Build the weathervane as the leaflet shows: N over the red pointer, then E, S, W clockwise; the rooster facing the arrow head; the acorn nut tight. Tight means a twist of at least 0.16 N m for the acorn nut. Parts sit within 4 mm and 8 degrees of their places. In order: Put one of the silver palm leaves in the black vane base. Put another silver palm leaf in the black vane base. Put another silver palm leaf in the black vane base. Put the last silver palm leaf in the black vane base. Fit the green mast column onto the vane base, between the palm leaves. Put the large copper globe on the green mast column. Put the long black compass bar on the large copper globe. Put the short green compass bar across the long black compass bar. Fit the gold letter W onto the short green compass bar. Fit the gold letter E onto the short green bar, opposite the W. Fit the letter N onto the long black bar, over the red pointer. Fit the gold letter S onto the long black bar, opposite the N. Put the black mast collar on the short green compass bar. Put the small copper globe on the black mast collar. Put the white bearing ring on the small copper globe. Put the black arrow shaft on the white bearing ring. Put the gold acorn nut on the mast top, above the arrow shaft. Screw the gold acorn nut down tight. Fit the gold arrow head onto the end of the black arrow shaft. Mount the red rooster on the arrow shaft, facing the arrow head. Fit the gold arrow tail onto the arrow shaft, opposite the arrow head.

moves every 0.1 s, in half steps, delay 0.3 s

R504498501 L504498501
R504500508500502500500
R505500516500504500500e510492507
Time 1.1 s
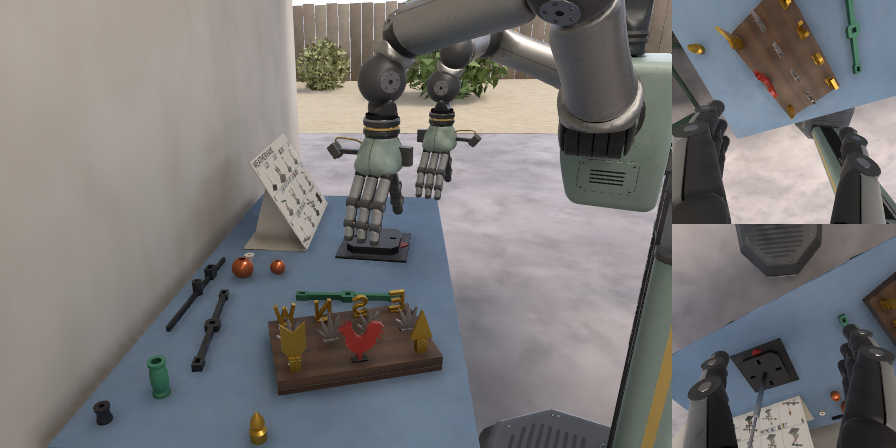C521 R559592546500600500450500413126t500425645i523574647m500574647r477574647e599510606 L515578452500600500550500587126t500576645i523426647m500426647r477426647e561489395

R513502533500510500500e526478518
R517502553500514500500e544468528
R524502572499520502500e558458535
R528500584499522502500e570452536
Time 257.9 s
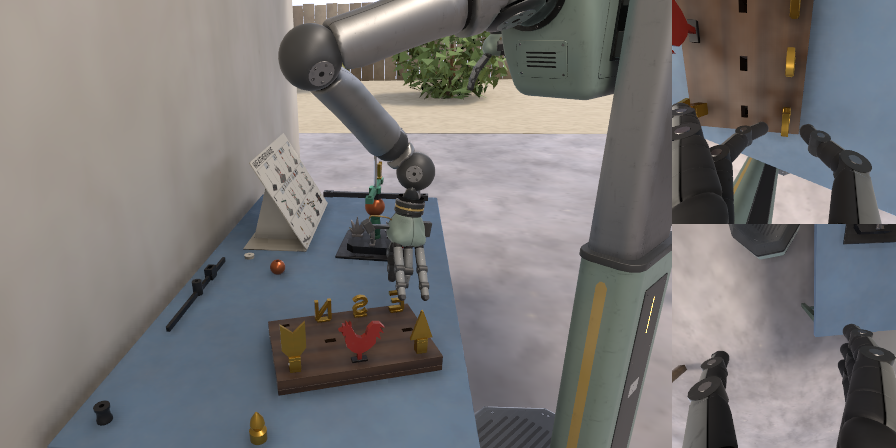C521 R621544649500600500401500516126t500425645i523574647m500574647r477574647e690459629 L527627485485598490481506598036t500528645i523401632m500474646r477398629e488511453

L501510498t500495499i500497497m500506499r500501501
L501510498t500501500i500498498m500498501r500499499
L503510499r500497497
L503510499i500495495r500498498
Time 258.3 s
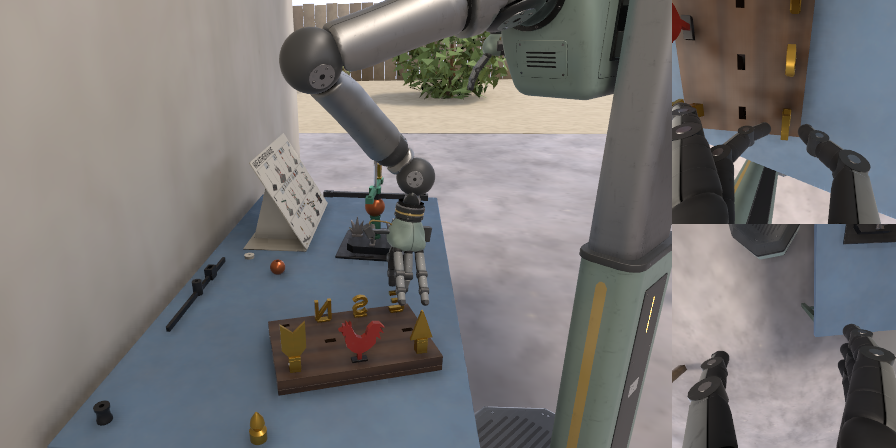C521 R621544649500600500401500516126t500425645i523574647m500574647r477574647e690459629 L527629485485598490481507598031t500525645i523402633m500477646r477399630e488513454

L501510498r500498498e504510495
L501510498r500497497e504512493
L501510498r500497497e505510497
L502510501501500503500t500500501i500496496
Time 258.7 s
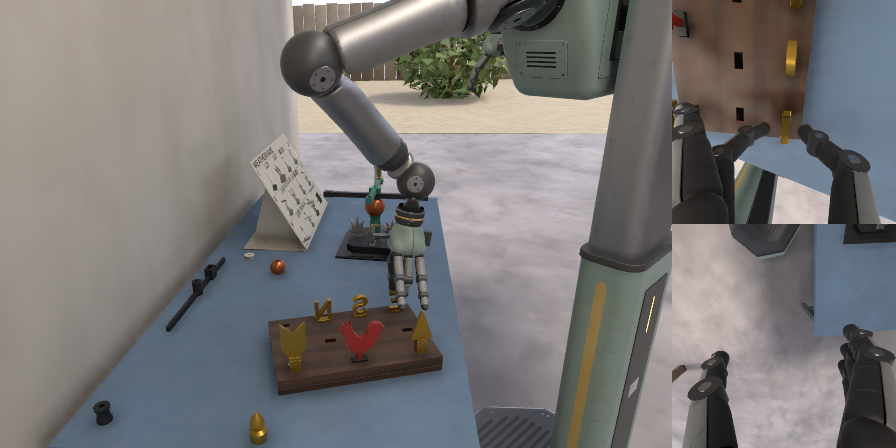C521 R621544649500600500401500516126t500425645i523574647m500574647r477574647e690459629 L527631485485598490481507598032t500526644i523403634m500476646r477399631e489514454

L503510499
L501510496
L501510498
L503508499
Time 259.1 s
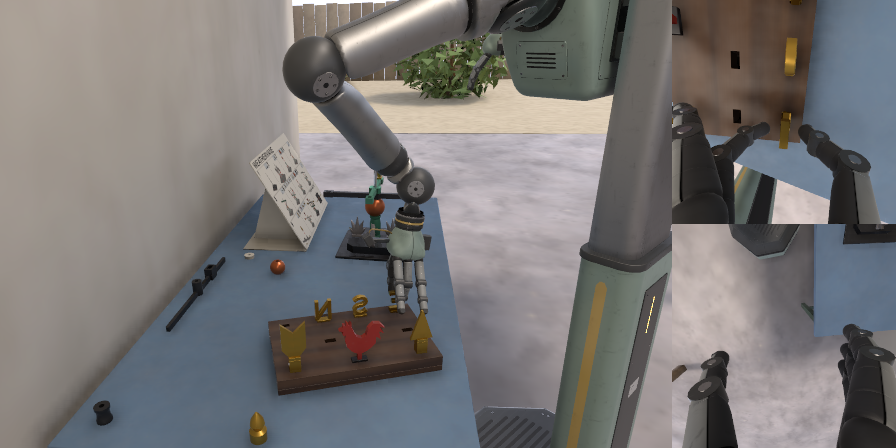C521 R621544649500600500401500516126t500425645i523574647m500574647r477574647e690459629 L528634485484598491481506598033t500526645i523402633m500476646r477399631e489516454

Li500496496
hold
hold
L501500498t500496499i500495495m500503500r500498498
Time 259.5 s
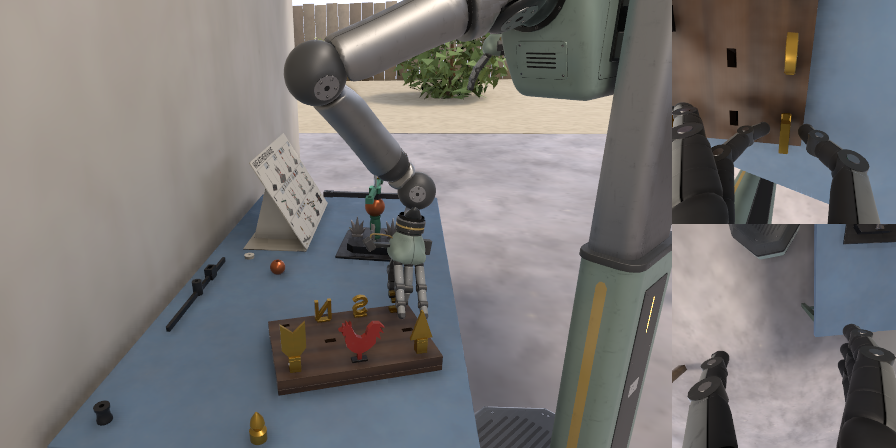C521 R621544649500600500401500516126t500425645i523574647m500574647r477574647e690459629 L527636485484598491481506598032t500526645i523403634m500476646r477400631e490517454

Lt500494499m500505500
Lt500494500
Lt500495500m500505500
Lt500495500m500505500
Lt500495500m500505500
Lt500495500m500505500
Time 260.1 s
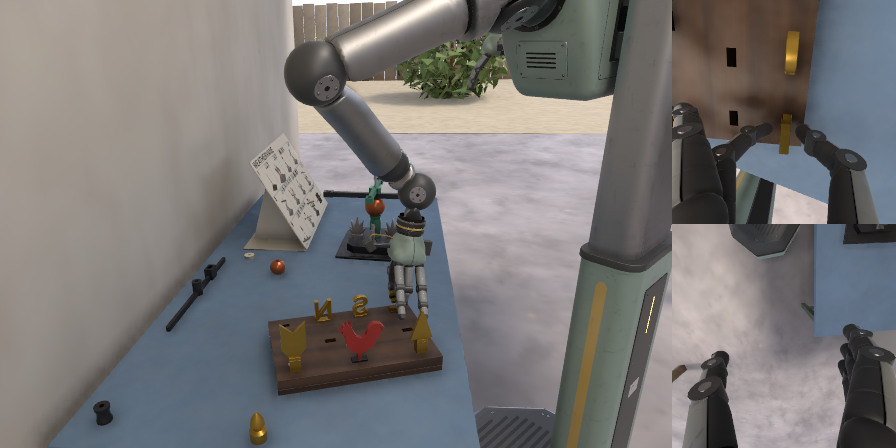C521 R621544649500600500401500516126t500425645i523574647m500574647r477574647e690459629 L527636485484598491481506598023t500521645i523402633m500480646r477400632e490517454

Lt500495500m500505500
Lt500495500m500505500
Lt500495500m500505500
Lt500499500m500501500
